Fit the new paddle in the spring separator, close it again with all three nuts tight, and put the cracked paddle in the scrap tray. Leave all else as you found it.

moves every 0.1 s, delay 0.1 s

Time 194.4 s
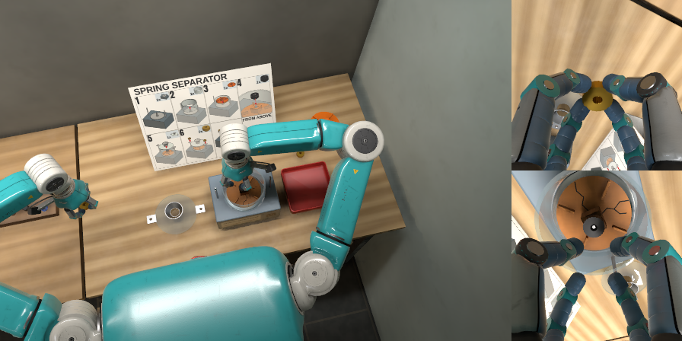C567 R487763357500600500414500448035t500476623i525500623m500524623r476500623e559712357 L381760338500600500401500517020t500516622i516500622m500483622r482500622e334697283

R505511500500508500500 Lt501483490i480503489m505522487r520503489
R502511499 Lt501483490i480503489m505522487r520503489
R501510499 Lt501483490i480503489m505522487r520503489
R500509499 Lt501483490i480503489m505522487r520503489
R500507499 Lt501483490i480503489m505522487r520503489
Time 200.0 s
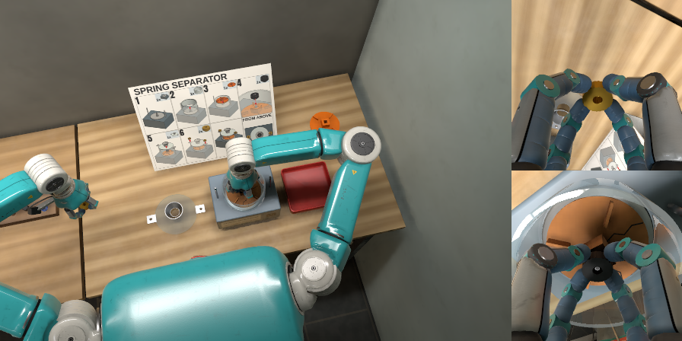C567 R487779357499600500559500419021t500483623i518500623m500518623r483500623e560726360 L381761338500600500401500517020t500516622i516500622m500483622r482500622e334697284

R501498499500448500500t500514492i483502491m500482490r517502491 Lt501483490i480502489m505522487r520502489
R501498500500449500500t500515492i482502490m500481490r518502490e500502500 Lt501483490i480502489m505522487r520502489
R501498500500449500500t500517491i479502489m500479488r520502489 Lt501483490i480502489m505522487r520502489
R501498500500449500500t500517490i479502488m500478487r521502487 Lt501483490i480502489m505522487r520502489
R501498500500449500500t500518490i478502488m500477487r522502487 Lt501483490i480502489m505522487r520502489
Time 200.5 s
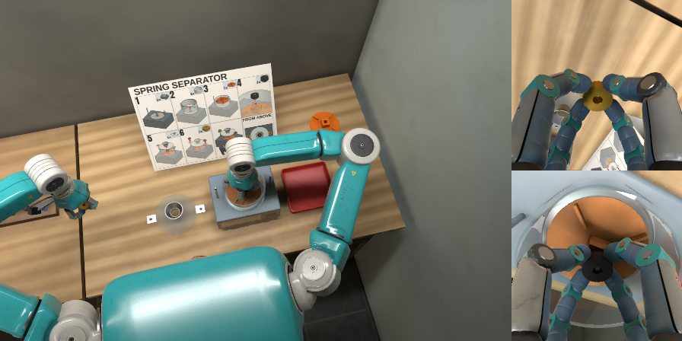C567 R487779357500600499600500502021t500483623i517500622m500517623r483500623e560728361 L381760338500600500401500517020t500516622i516500622m500483622r482500622e334697283

R501498500501448500500i479503488r522502487 Lt501483490i480502489m505522487r520502489
R500498500501448500500i479503488r521503488 Lt501483490i480502489m505522487r520502489
R500498500500449500500i479503488r521503487 Lt501483490i480502489m505522487r520502489
R500497501500449500500i479503488r521503488e500501501 Lt501483490i480502489m505522487r520502489
R500497501500448500500i479503489r521503488 Lt501483490i480502489m505522487r520502489
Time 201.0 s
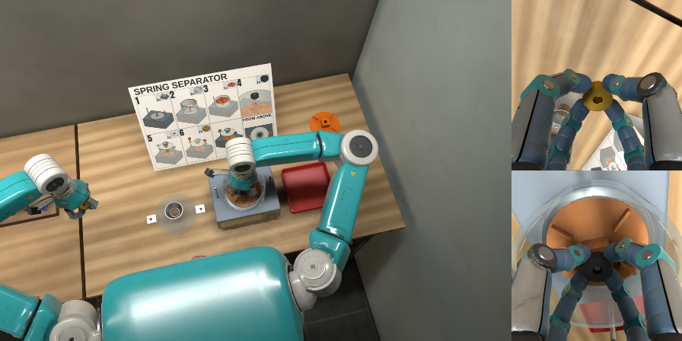C567 R488779357500600499556501583020t500483623i517500622m500517622r483500622e560731361 L381760338500600500401500517020t500516622i516500622m500483622r482500622e334698283

R500498501500449500500i479503488r521503487 Lt501483491i480502489m505522488r520502489
R500498501500449500500i479503488m500478487r521503487 Lt501483491i480502489m505522488r520502489
R500497500500448500500i479503488r521503487 Lt501483490i480502489m505522487r520502489
R499498500500448500500i479503488r521503488 Lt501483490i480502489m505522487r520502489
R499498500500449501500i479503488r521503488e498501500 Lt501483490i480502489m505522487r520502489
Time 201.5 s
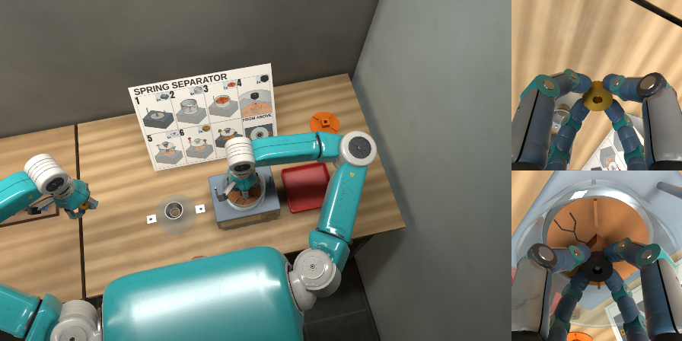C567 R488779357501600499474501596020t500483623i518500622m500517622r484500622e559733362 L381760338500600500401500517020t500516622i516500622m500483622r482500622e334698283

R499497500500449501500t500518489i479503488r521503488 Lt501483490i480502489m505522487r520502489
R499498500500448500500i479504488r521504488 Lt501483490i480502489m505522487r520502489
R499498500501455500500i479504488r521504488 Lt501483490i480502489m505522487r520502489
R499498500501464500500i479504488r521504488 Lt501483490i480502489m505522487r520502489
R499498499500477500500i479504488r521504488 Lt501483490i480502489m505522487r520502489
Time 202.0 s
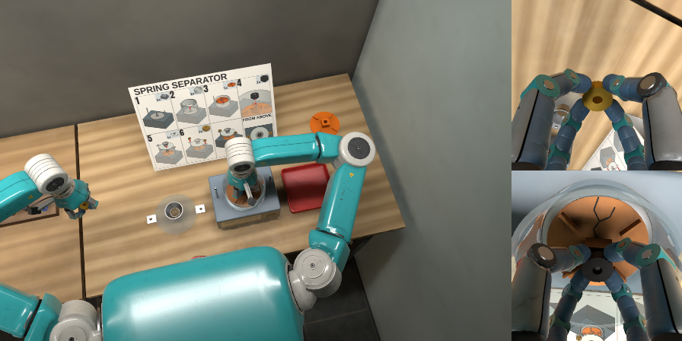C567 R488779357501600500407501536020t500484622i518500622m500517622r484500622e559735362 L381760338500600500401500517020t500516622i516500622m500483622r482500622e334697283

Ri479504488r521504488 Lt501483490i480502489m505522487r520502489
R499498499500498501500i479504489r521504488 Lt501483490i480502489m505522487r520502489
Ri479504489r521504488 Lt501483490i480502489m505522487r520502489
Rt500517490i480502489m500478488r520502489 Lt501483490i480502489m505522487r520502489
Rt500509496i490502496m500489495r510502496 Lt501483490i480502489m505522487r520502489
Rt500499500i499500500m500500501r500500501 Lt501483490i480502489m505522487r520502489
Rt500498500i501500500m500502500r499500500 Lt501483490i480502489m505522487r520502489
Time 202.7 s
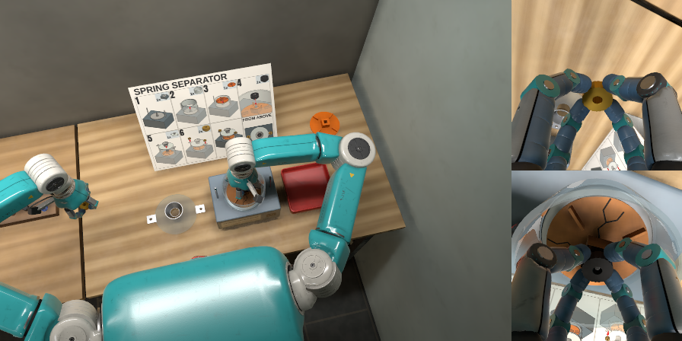C567 R488779357500600500404500527021t500483623i518500623m500518623r483500623e559736362 L381760338500600500401500517020t500516622i516500622m500483622r482500622e334697283

Rt500498500i503500500m500503500r498500500 Lt501483490i480502489m505522487r520502489
Rt500497499i504500499m500504499r497500499 Lt501483490i480502489m505522487r520502489
Rr497500499 Lt501483490i480502489m505522487r520502489
Lt501483490i480502489m505522487r520502489
Rt500498500m500502500r497500500 Lt501483490i480502489m505522487r520502489
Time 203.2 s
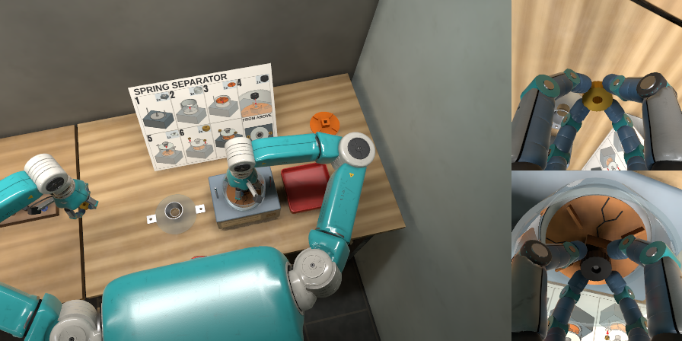C567 R488778357500600500404500527030t500478622i522500622m500522622r479500622e559736362 L381760338500600500401500517020t500516622i516500622m500483622r482500622e334697283

Rt500498501i501500501 Lt501483490i480502489m505522487r520502489
Ri501500501r498500501 Lt501483490i480502489m505522487r520502489
R500499500500507500500m500501501 Lt501483491i480502489m505522487r520502489
R501499500500519500500 Lt501483491i480502489m505522487r520502489
R501498499500532500500r499500500 Lt501483490i480502489m505522487r520502489
R501498499500544500500 Lt501483490i480502489m505522487r520502489
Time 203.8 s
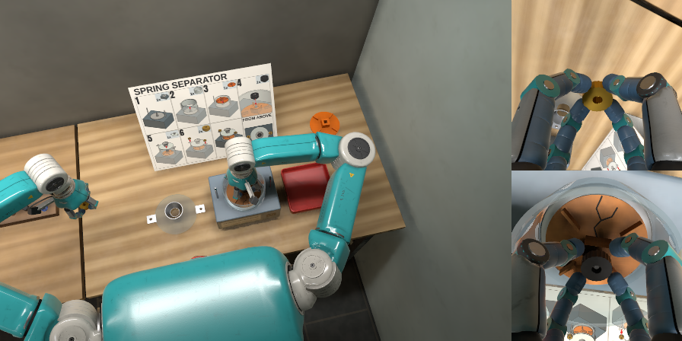C567 R488778357500600500414500551034t500476623i524500623m500524623r476500623e559735362 L381760338500600500401500517020t500516622i516500622m500483622r482500622e334697283

R501499499500552500500 Lt501483490i480502489m505522487r520502489
R501499499500553500500e500494499 Lt501483490i480502489m505522487r520502489
R500499499500553500500 Lt501483490i480502489m505522487r520502489
R500498500500554500500 Lt501483490i480502489m505522487r520502489
R500498500500554500500 Lt501483491i480502489m505522487r520502489
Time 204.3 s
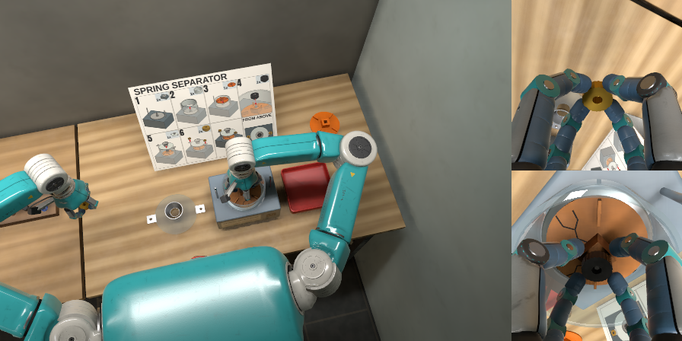C567 R488778357500600499494501600034t500476623i524500623m500524623r476500623e560733361 L381760338500600500401500517020t500516622i516500622m500483622r482500622e334697283

R501499499500554500500 Lt501483491i480502489m505522487r520502489
R500499499500553500500e502492499 Lt501483490i480502489m505522487r520502489
R500498499500553500500 Lt501483490i480502489m505522487r520502489
R500498499500553500500 Lt501483490i480502489m505522487r520502489
R500499499500553500500 Lt501483490i480502489m505522487r520502489
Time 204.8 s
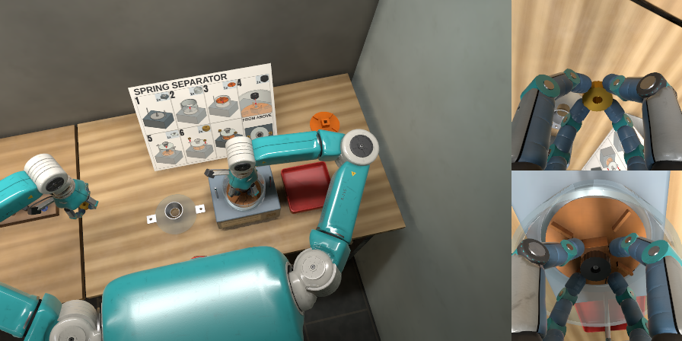C567 R488778357500600499580501559034t500476623i524500623m500524623r476500623e560730361 L381760338500600500401500517020t500516622i516500622m500483622r482500622e334697283

R500499499500554500500 Lt501483490i480502489m505522487r520502489
R500499499500554500500 Lt501483490i480502489m505522487r520502489
R500499499500553500500 Lt501483490i480502489m505522487r520502489
R501499499501554500500 Lt501483490i480502489m505522487r520502489
R501499499501554500500e501491498 Lt501483490i480502489m505522487r520502489
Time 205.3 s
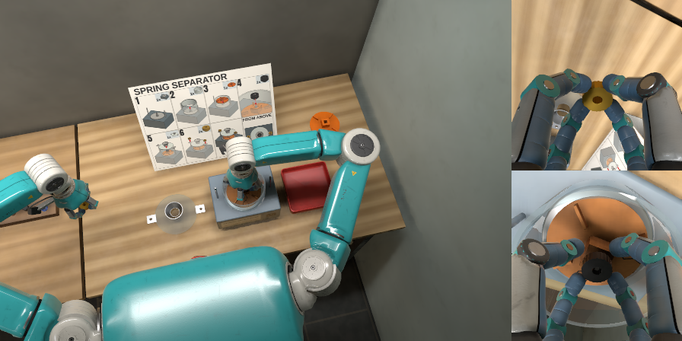C567 R488778357499600500593501464034t500476623i524500623m500524623r476500623e560728361 L381760338500600500401500517020t500516622i516500622m500483622r482500622e334697283

R501498499500553500500 Lt501483490i480502489m505522487r520502489
R500498499500553500500 Lt501483490i480502489m505523487r520502489
R500498500500554500500 Lt501483491i480502489m506523487r520502489
R500499499500553500500 Lt501483491i480501489m506523487r520501489
R500498499500553500500 Lt501483490i480501489m506522487r520501489
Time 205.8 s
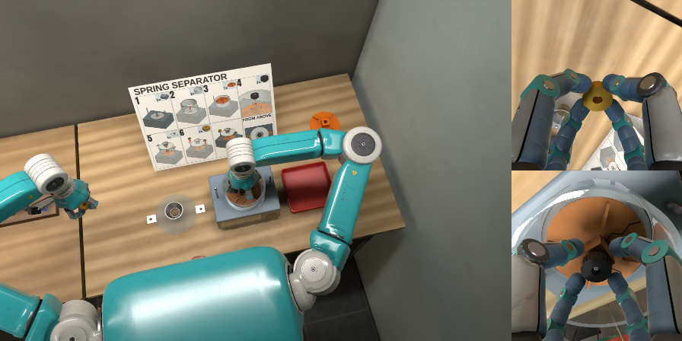C567 R488778357500600501531501405034t500476623i524500623m500524623r476500623e560725360 L381760338500600500401500517020t500516622i516500622m500483622r482500622e334698283

R500498499500553500500 Lt501483490i480501489m506522487r520501489
R500499500500554500500 Lt501483490i480501489m506522487r520501489
R500499500500554500500 Lt501483490i480501489m506522487r520501489
R500499499500553500500e499492499 Lt501483490i480501489m506523487r520501489
R500498499500547500500 Lt501483490i480501489m506523487r520501489
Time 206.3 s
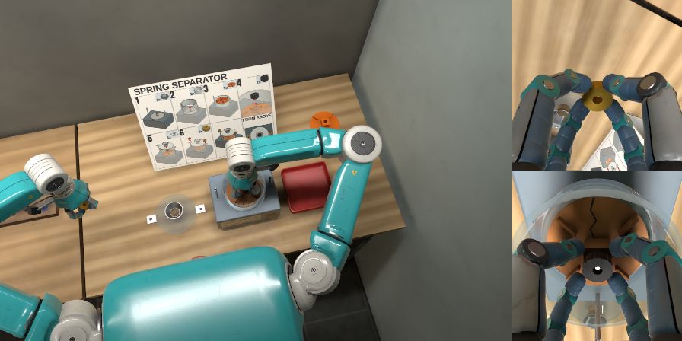C567 R488778357500600500430501429034t500476623i524500623m500524623r476500623e560721359 L381760338500600500401500517020t500516622i516500622m500483622r482500622e334698283

R501498499500537500500 Lt501483490i480501489m506523487r520501489
R501500499500523500500 Lt501483490i480501489m506523487r520501489
Lt501483491i480501489m506523487r520501489
R500498499500502500500 Lt501483491i480501489m506523487r520501489
R500498499 Lt501483490i480501489m506523487r520501489
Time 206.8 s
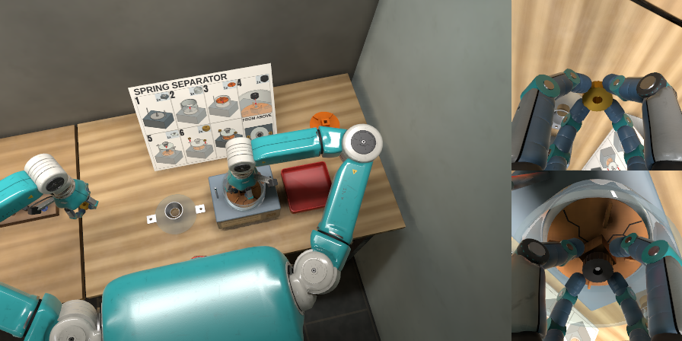C567 R488778357501600500409501459034t500476623i524500623m500524623r476500623e560720359 L381760338500600500401500517020t500516622i516500622m500483622r482500622e334697283

Rt500501500i499500500m500498500r501500500 Lt501483490i480501489m506523487r520501489
Rt500505500i495500500m500494500r505500500 Lt501483490i480501489m506522487r520501489
Lt501483490i480501489m506523487r520501489
Rt500505500i495500500m500494500r505500500 Lt501483490i480501489m506523487r520501489
Rt500505500i494500500m500497500r505500500 Lt501483490i480501489m506523487r520501489
Rm500499499r505500500 Lt501483491i480501489m506523487r520501489
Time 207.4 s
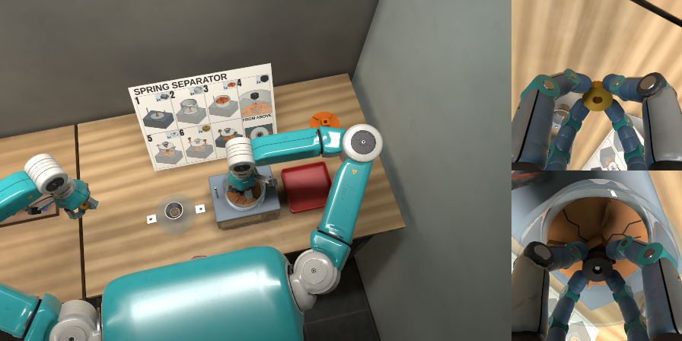C567 R488778357501600500409501459025t500481623i519500624m500520624r480500623e560720359 L381760338500600500401500517020t500516622i516500622m500483622r482500622e334697283

Rt500504498i494500497m500492496r506500497 Lt501483491i480501489m506523487r520501489
Rt500510494i485500491m500482491r515500492 Lt501483490i480501489m506523487r520501489
Rt500516491i477500486m500474486r522500487 Lt501483490i480501489m506523487r520501489
Rt500516491i476500486m500474485r523500486 Lt501483490i480501489m506523487r520501489
Ri477500487r522500487 Lt501483490i480501489m506523487r520501489
Lt501483490i480501489m506523487r520501489
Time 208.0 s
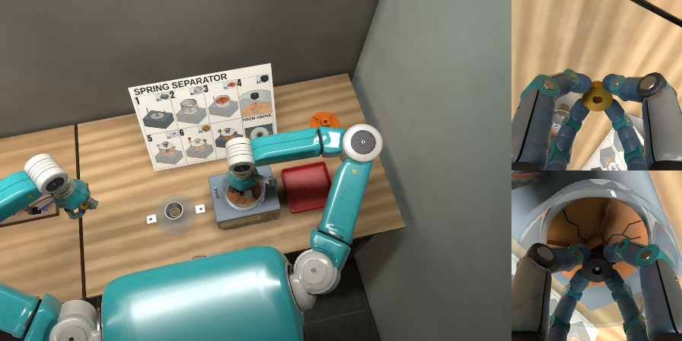C567 R488779357501600500409501459021t500484622i517500623m500518623r483500622e560720359 L381760338500600500401500517020t500516622i516500622m500483622r482500622e334697283

Lt501483490i480501489m506523487r520501489
Lt501483490i480501489m506523486r520501489
R500498499500495500500 Lt501483490i480501489m506523486r520501489
R500498499500488500500 Lt501483490i480501489m506523486r520501489
R501498499500478500500 Lt501483491i480501489m506523487r520501489
R501498499500469500500 Lt501483490i480501489m506523487r520501489
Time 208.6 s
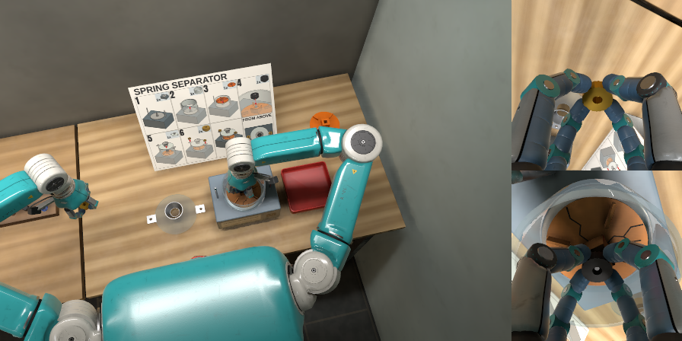C567 R488778357500600500417500444021t500484622i517500623m500517623r483500622e560721359 L381760338500600500401500517020t500516622i516500622m500483622r482500622e334697283

R500498499500461500500 Lt501483490i480501489m506523486r520501489
R500498499501454500500 Lt501483490i480501489m506523486r520501489
R500498499501450500500e501504501 Lt501483490i480501489m506523486r520501489
R500498499500448500500 Lt501483490i480501489m506523487r520501489
R500498499500448500500 Lt501483490i480501489m506523487r520501489
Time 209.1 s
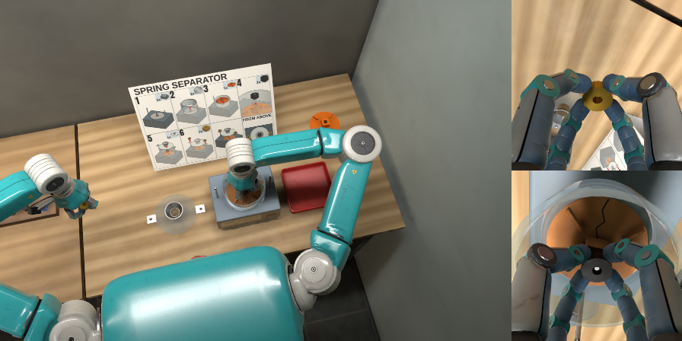C567 R488778357500600501488501401020t500483622i517500623m500517623r483500622e560723360 L381760338500600500401500517020t500516622i516500622m500483622r482500622e334697283

R500498499500449500500 Lt501483490i480501489m506523486r520501489
R500498499500448500500 Lt501483490i480501489m506523486r520501489
R500498499500448500500e501501500 Lt501483490i480501489m506523486r520501489
R501498499500449500500 Lt501483490i480501489m506523486r520501489
R500498499500449500500 Lt501483490i480501489m506523486r520501489
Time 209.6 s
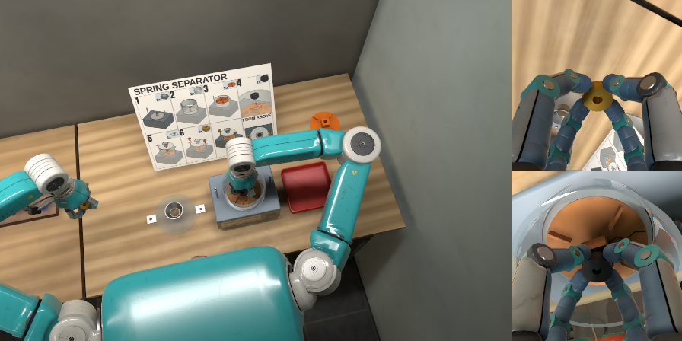C567 R488778357500600500574500432020t500483623i517500623m500517623r483500622e560725360 L381761338500600500401500517020t500516622i516500622m500483622r482500622e334697283

R500498499500448500500m500476486 Lt501483490i480501489m506523486r520501489
R501498499500449500500 Lt501483490i480501489m506523486r520501489
R501498499500448500500 Lt501483490i480501489m506523486r520501489
R501498499500448500500 Lt501483490i480501489m506523486r520501489
R501498500500449500500 Lt501483490i480501489m506523486r520501489
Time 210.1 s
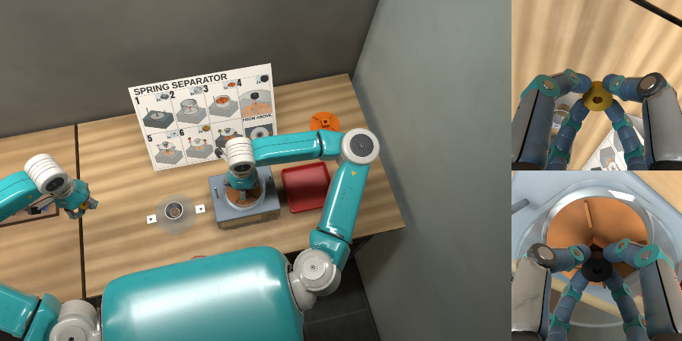C567 R488778357500600500598500521020t500483623i517500623m500517623r483500622e560729361 L381760338500600500401500517020t500516622i516500622m500483622r482500622e334697283

R501498500500449500500 Lt501483490i480501489m506523486r520501489
R501498500500448500500e500501501 Lt501483490i480501489m506523486r520501489
R501497500500448500500 Lt501483490i480501489m506523486r520501489
R501497500500449500500 Lt501483490i480501489m506523486r520501489
R500498500500449500500 Lt501483490i480501489m506523486r520501489
